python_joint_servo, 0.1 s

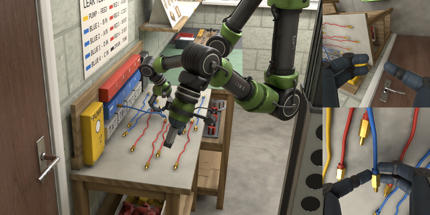R joints 11 22 52 -20 -104 -34, 514 -338 886, 6 2 -100, 92 40 6, 8, tips 0 -14 127, 12 10 130, -12 11 130. L joints 45 -13 137 -1 -100 -136, 330 384 1143, 23 -37 -90, 16 93 -34, 24, tips 0 21 130, 12 -20 130, -12 -20 131. Torso joints 837. Base. Camera 187 1257 1614, 18 -90 -40, -98 -21 2
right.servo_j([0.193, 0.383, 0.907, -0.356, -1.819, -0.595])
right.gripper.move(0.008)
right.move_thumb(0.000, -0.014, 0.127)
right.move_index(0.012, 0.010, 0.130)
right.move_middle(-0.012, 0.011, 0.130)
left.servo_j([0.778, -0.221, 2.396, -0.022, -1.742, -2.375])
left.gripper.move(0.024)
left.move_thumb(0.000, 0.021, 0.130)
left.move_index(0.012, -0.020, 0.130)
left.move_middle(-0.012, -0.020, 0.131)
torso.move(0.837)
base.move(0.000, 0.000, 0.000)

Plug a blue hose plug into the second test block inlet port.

right.servo_j([0.194, 0.367, 0.966, -0.361, -1.861, -0.612])
right.gripper.move(0.000)
right.move_thumb(0.000, -0.006, 0.124)
right.move_index(0.012, 0.004, 0.127)
right.move_middle(-0.012, 0.003, 0.126)
left.servo_j([0.777, -0.220, 2.395, -0.022, -1.741, -2.374])
left.move_thumb(0.000, 0.021, 0.129)
left.move_middle(-0.012, -0.020, 0.130)
